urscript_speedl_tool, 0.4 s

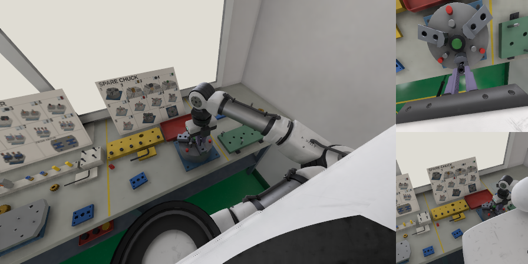R 12 453 348, 0 100 0, 90 0 43, 15. Base. Head -26 49. Camera 1450, 0 75 66, 100 0 0

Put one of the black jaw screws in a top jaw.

speedl(in_tool([0.002, 0.002, 0.018, 0.00, 0.00, 0.00]), a=5)
rq_move(255)
set_base([0.000, 0.000, 0.000])
set_head([0.00, 0.00])
